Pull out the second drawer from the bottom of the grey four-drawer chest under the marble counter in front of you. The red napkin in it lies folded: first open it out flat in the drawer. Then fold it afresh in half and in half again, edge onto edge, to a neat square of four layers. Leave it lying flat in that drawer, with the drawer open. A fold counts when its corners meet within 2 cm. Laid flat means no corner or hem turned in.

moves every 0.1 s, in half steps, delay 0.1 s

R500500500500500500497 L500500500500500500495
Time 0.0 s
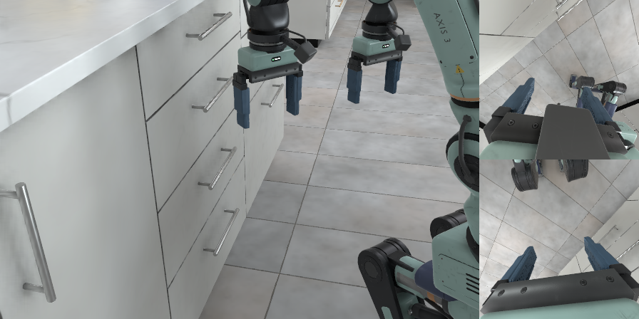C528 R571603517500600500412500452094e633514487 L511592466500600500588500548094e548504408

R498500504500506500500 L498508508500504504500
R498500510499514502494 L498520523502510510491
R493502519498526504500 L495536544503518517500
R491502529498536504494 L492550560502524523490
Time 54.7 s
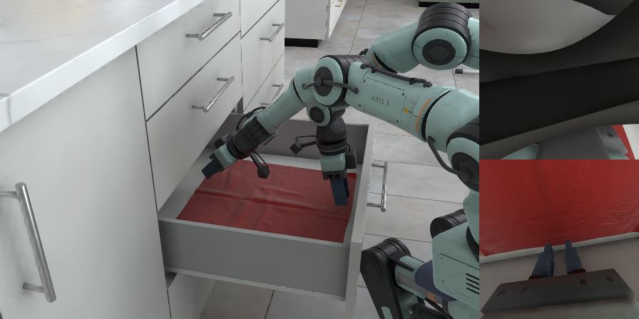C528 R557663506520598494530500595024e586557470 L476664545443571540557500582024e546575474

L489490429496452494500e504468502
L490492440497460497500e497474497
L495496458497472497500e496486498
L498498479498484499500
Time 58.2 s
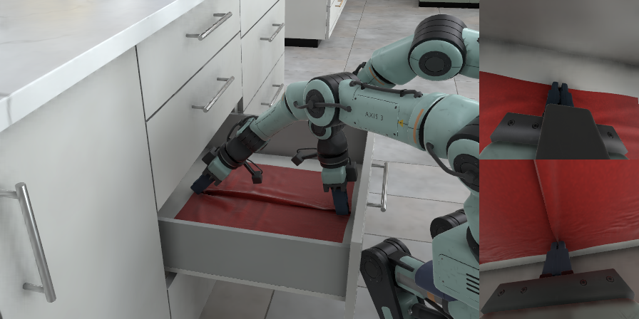C528 R557672506519598493530500595002e585563472 L468670534436574521530500595006e541585471

hold
hold
hold
L501508498500500500497
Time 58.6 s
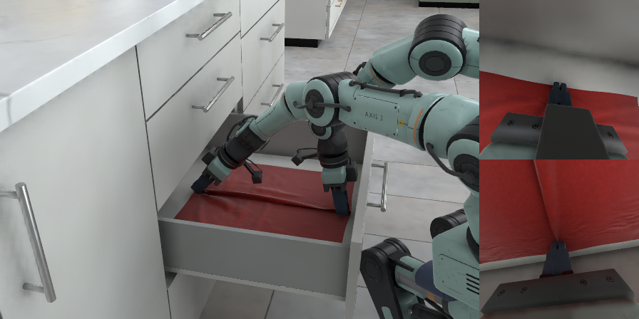C528 R557672506519598493530500595002e585563472 L468670534436574521530500595002e541585470

hold
hold
hold
R507492514500490496500 L495496482501490498500
R514480533499478493500 L489484466503478499500
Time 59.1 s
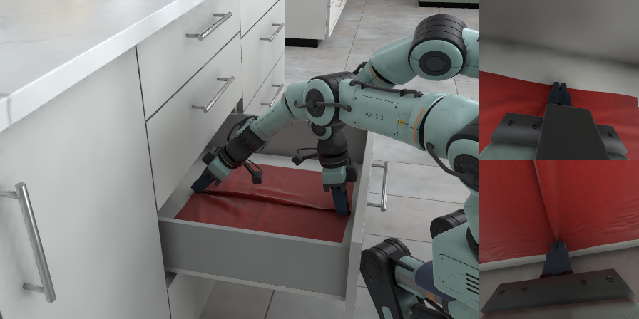C528 R557672506519598493530500595002e585563472 L468670534436574521530500595002e541585471

R522472563500460491500 L488478435504460500500
R526470582502448490500 L495472416507448499500
R528470592502440490500 L510472397509440500500
R526464591507438490500 L521464393513438500500
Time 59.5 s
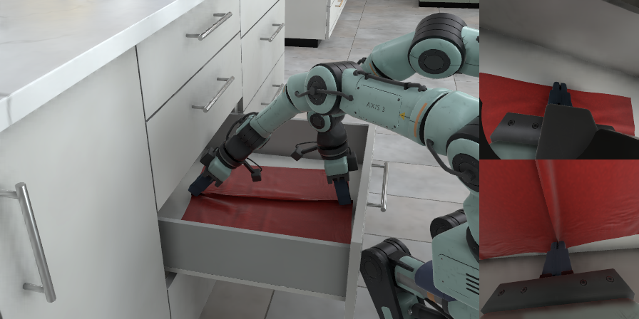C528 R560668516525597499508499600002e587563476 L467666524433574509509496600002e543575472

R522444581514444493500 L533444401522444501500
R516424571523450498500 L536422413530450503500
R500406566531452510500 L532406420533454504500
R484402572533452520500 L527402422534454503500
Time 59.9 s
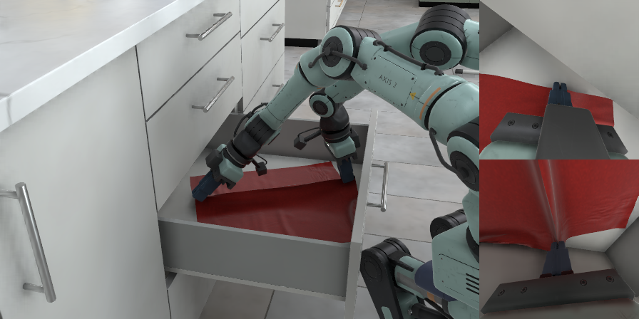C528 R564658529526595516475491596002e589555475 L472657508432573497477483596002e552558475

R465410581532446526500 L525410421532450502500e536400479
R448420584528444526500 L524420419531448499500
R425430576524444524500 L516430417529450498500
R408436561520446523500 L506436417528452497500
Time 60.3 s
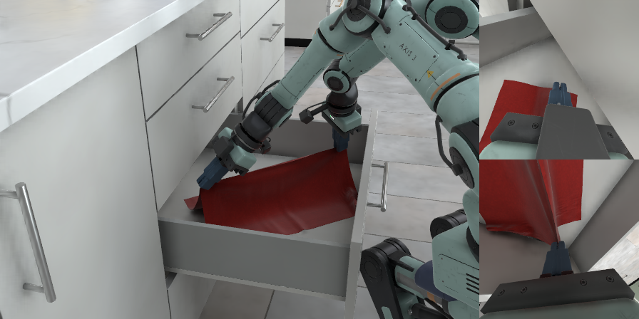C528 R557643543504593537450470581002e594543475 L477642494433573492452465581002e558541471

R392440543519450522500 L490442416524458500500e510442469
R382444531517452521500 L484446420523460502500e515456478
R382444536517454521500 L489446433522462506500e528466487
R386446546516454523500 L501446450523460506500e534468489
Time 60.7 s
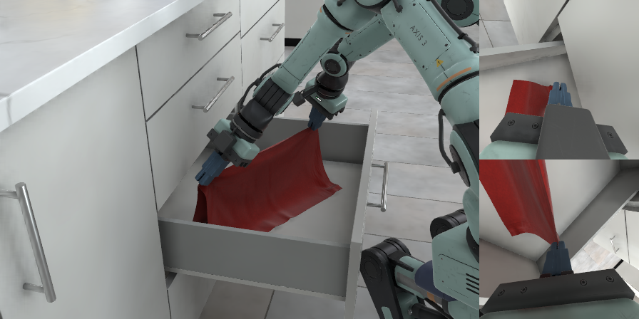C528 R539633550481588544434455560002e596542479 L476632480435575486435454560002e561532466

R389448554518452524500 L511448466523460508500e544476496
R386450555519452526500 L514452474522462510500e547484502
R382458551520454529500 L510460483520464514500e549496509
R381466548523456531500 L502468490517466515500e540508514
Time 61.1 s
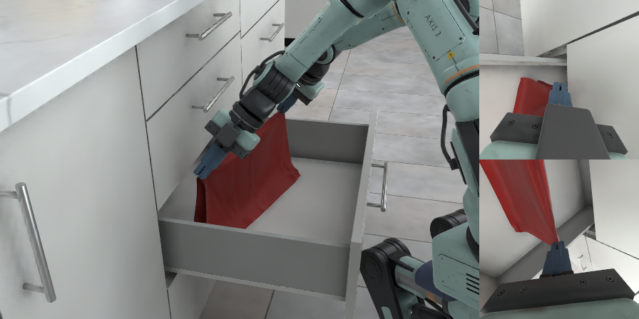C528 R520624558457579544427441535002e599550490 L478623474435574482426444537002e568529466

R388478541528466535500 L485482500514474513500e525524523
R402490536532476541500 L468492507511482514500e510536527
R424500526533488542500 L456500510508492512500e500544529
R445506519531494538500 L457506511504496511500e495544526
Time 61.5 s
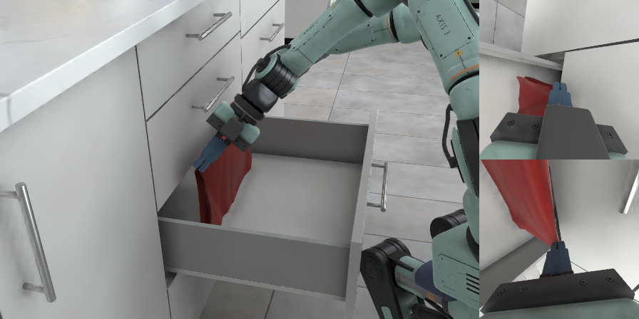C528 R502620565434561545437423511002e598567495 L475620474432570478426436521002e571534470

R467506509522498528500 L470504508e497528516
L485504504
hold
R500500500
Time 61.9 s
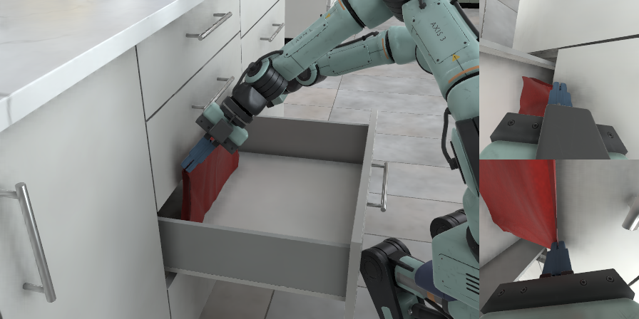C528 R496621566425544550449414500002e598572496 L470621475430568478429433520002e570538472

hold
hold
hold
hold
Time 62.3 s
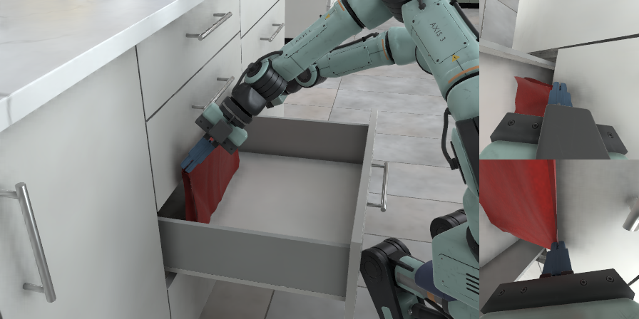C528 R496621566425544550449414500002e598572496 L470621475430568478429433520002e570538472

hold
hold
hold
hold
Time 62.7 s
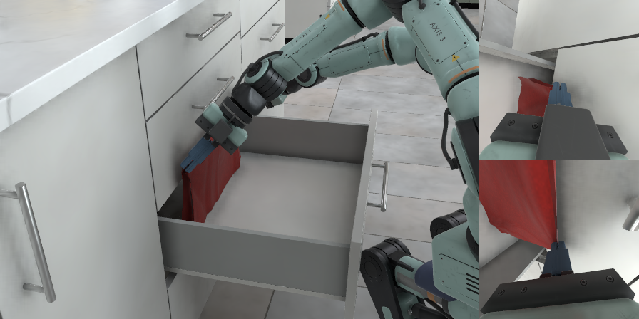C528 R496621566425544550449414500002e598572496 L470621475430568478429433520002e570538472

hold
hold
R517516497496500494500 L518516495501500498500
R535534490493502490500 L535532490499500497500e529516513
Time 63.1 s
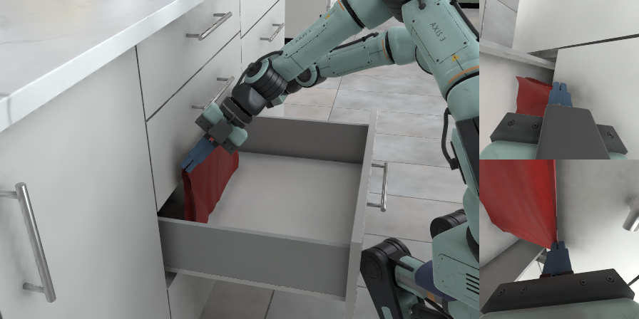C528 R496621566425544550449414500002e598571496 L470621475430568478429433520002e570538472

R561552482490502484500 L561552482499500493500e546524519
R577562476487502481500 L576560478497500492500
R588574472484502477500 L588572472496500489500
R592584472485502475500 L592582472497500488500
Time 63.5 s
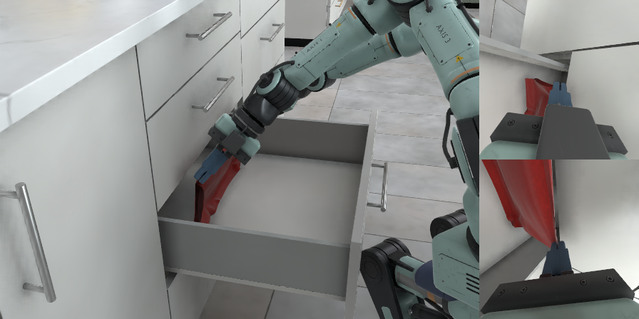C528 R506629563430553548442419506002e601561497 L480629472432570477426436521002e578542475

R590592471483502475500 L590590471495500487500
R589594475484502473500 L588592472496498485500
R587594474483502470500 L585592473495498482500
R584592475483500470500 L583590472495498482500
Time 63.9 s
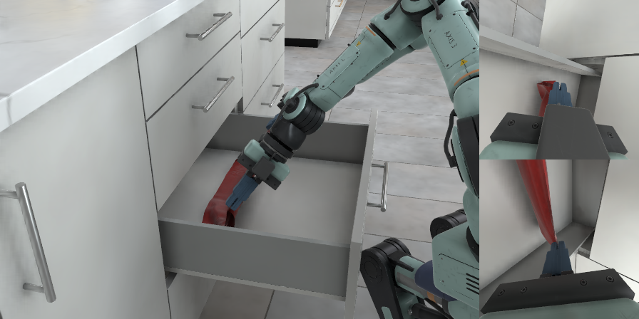C528 R521644559440567543431429514002e604558499 L495644468438575476422442522002e584547478

R581588473484500468500 L582588474494500480500
R579584477482502467500 L580584475492500479500
R574580477481502465500 L574578479493500477500
R567574480481502465500 L567572478493500477500
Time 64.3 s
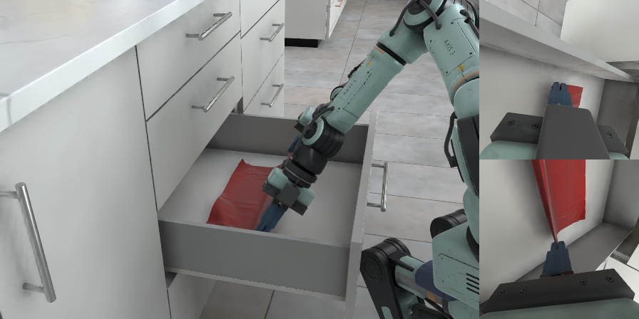C528 R535659555454581536419445520002e604560500 L509659464447580473415452524002e585552480

R557560482481500465500 L557558482494500475500
R546546486482500467500 L546544486495500478500
R530526492489500477500 L528526493497500483500
R515514496
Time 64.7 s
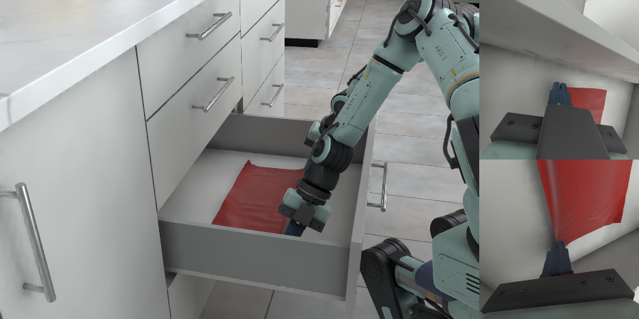C528 R545669552471592527410464525002e602565499 L519668461458586470410465525002e580553480

hold
hold
hold
R503502499498500495500 L505502498498500495500
R507504499496500489514 L508504497496500489514
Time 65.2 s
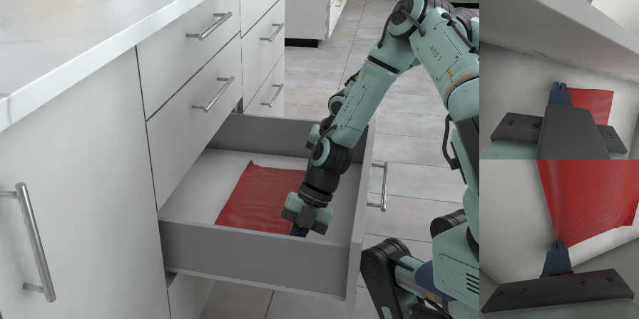C528 R546670552474593526409468525002e602565499 L520669461460587470409467526002e579553480

R510502498496500485500 L511504496495500487500
R511500496496500485512 L510502498495500487507
R514498493496500485500 L515500496495500487500
R520498494494500484500 L521500492494500484500
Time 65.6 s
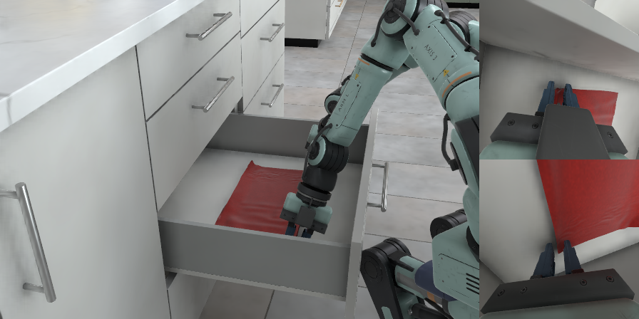C528 R547671551482595524407476526022e600567498 L521670461466588468407474526021e574551478

R522494495494500484500 L522496490495500482500
R524488496494500484500 L522488490495500482500
R516468499497500488500 L515466491496500485500
R507446499495496491507 L502446496499504488507
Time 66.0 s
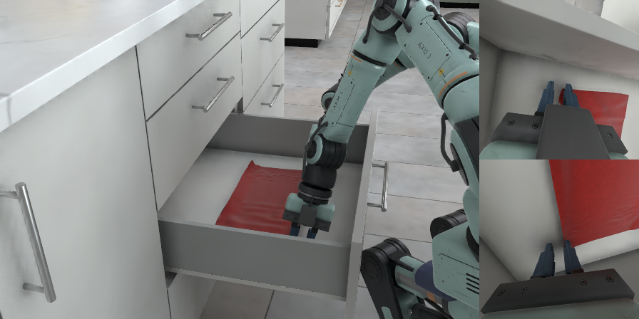C528 R551669551490597520405485527022e600566497 L525669459475590465405484527022e569546476

R488430483482476496500 L474428514510526489500
R472426461470452499512 L445428534518552484506
R462434445473426496500 L418448553522574481500
R458446439485412493506 L405476568518582480506
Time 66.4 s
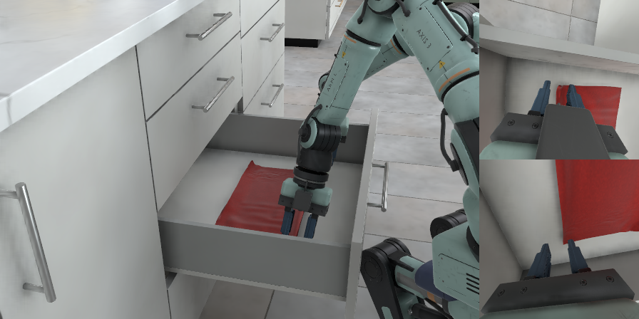C528 R549658547491599509401490512035e603562500 L520658462477594474410489543035e560533466

R459460437499404493500 L399498581514582484500
R461470440504402491504 L401506591510578489504
R464476439504400491500 L407508596505578494500
R468480437505400494500 L415510602503580495500
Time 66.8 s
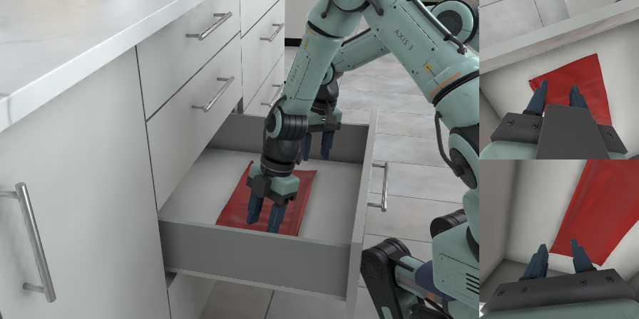C528 R543651536493600502409494458045e601559497 L503657475478597493439492578045e543534458

R474488428507402499500 L428514612500586496500
R480494420509406504500 L446520622495590497500
R487498415512414512500 L466526630492590498500
R488500411512428517500 L482530635490582498500
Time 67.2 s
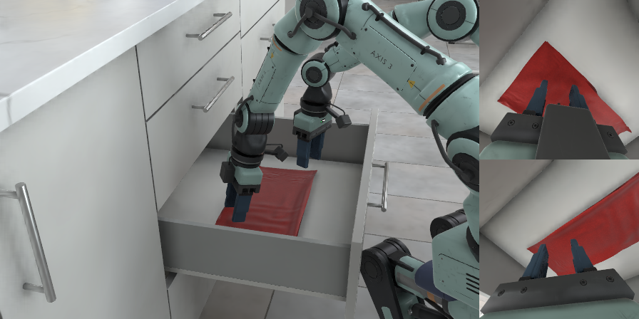C528 R538649524492600503446498416045e601552494 L491659494479598502484494598045e533545457

R479510411511450514500 L492534633493564497500
R463524413 L495534625493544497500
R457550440503490503500 L498526590496524498500
R462568472 L499514550
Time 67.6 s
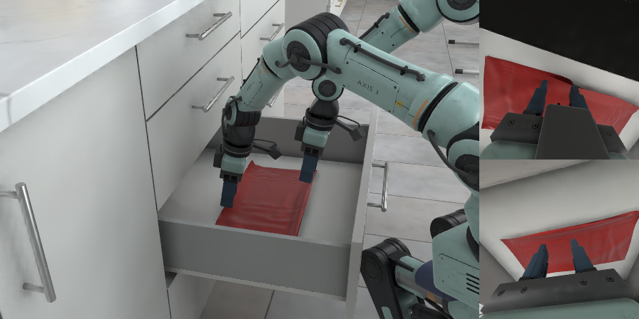C528 R534651509484599505472500404045e599548489 L489665516483598504520500598045e532565463

R476570495
R483558503
R490536502
hold
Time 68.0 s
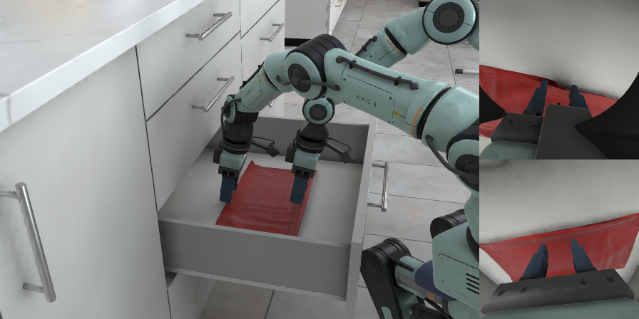C528 R530662508484599505472500404045e595558488 L489666520483598504522500597045e532567464

hold
hold
R493526510501498503500 L497516501499504502500
R488546516501496507500 L497530503501508503500
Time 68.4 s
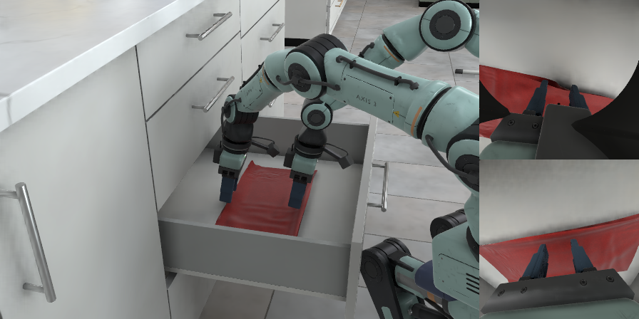C528 R529664508483598505472500404045e595559488 L489666520483598504523500597045e532567464

R490554517 L497536503
R493536510 L497526503
R498520504 L499516502
R500512500 L500512500
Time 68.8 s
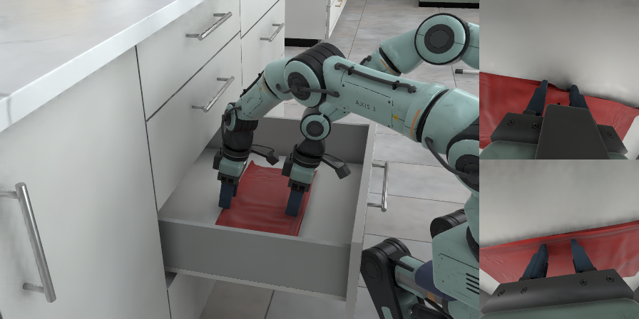C528 R528671510480598505474500403045e594566490 L489671520482598505526500597045e532572464

R500508500 L500508500
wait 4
R500506500
hold
R500506500500500500493 L500506500499500502493
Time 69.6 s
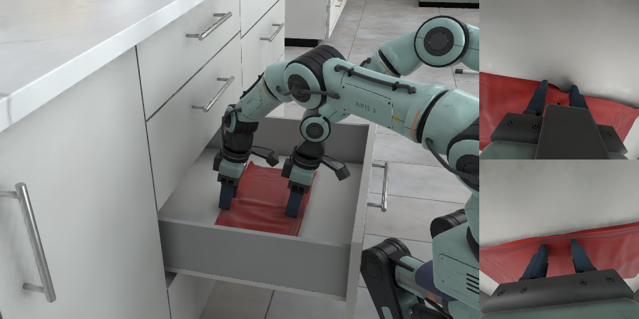C528 R528672510480598505474500403045e594566490 L488671520482598506526499597045e532572464

hold
R503506499500500500493 L501506498500500500493
R503506499500500500493 L499506497498500499500
R503506499500500500493 L500506496498500499493
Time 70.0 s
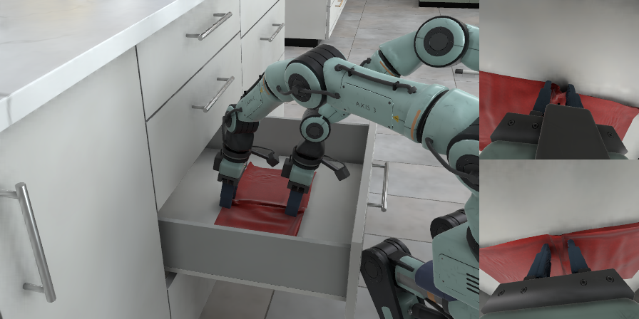C528 R528672510480598505474500403031e594566489 L488671520482598506526499597031e532572464

R503506499500500500493
R503506499500500500493 L501506498498500499493
R503506499500500500493
R501506498498500499493 L501508498500500500493
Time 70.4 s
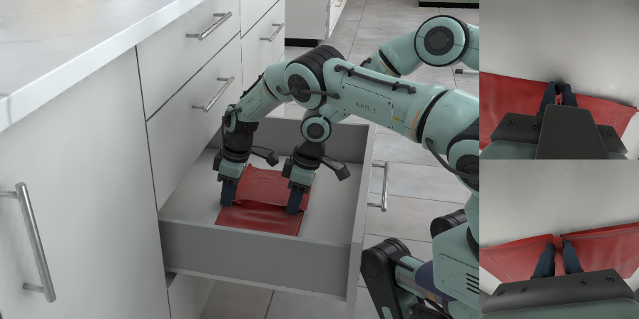C528 R528672510479598506474500403018e594566490 L488671520482598505526499597017e532572464

R501506498499500497493
R501506498499500497494 L500506496499500502496
hold
R503506499500500500497 L500508496497500501497
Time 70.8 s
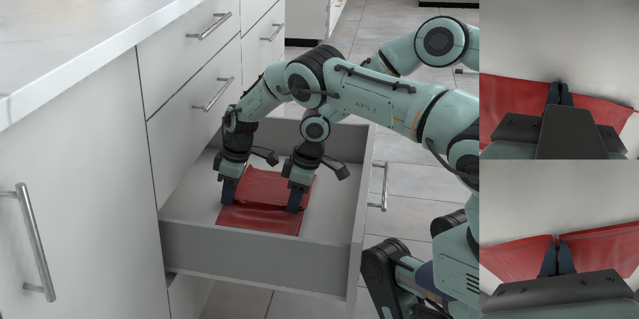C528 R528672510480598505474500403008e594566489 L488671520482598506526499597007e532572464

L499508497498500499500
R503506499500500500497
hold
L501506498498500499497
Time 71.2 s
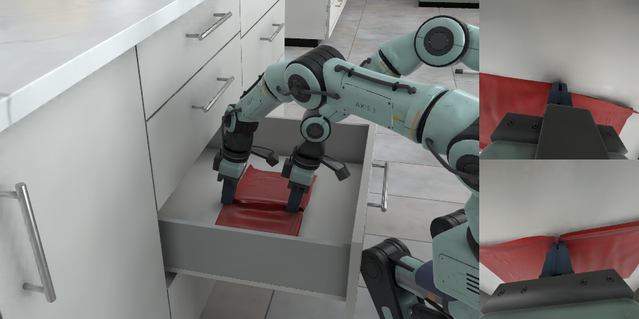C528 R528672510480598505474500403003e594566489 L488671520482598506526499597004e532572464

hold
hold
hold
R504486502500494500500 L498488495500494500500
R506468505500486500500 L496470489500486500500
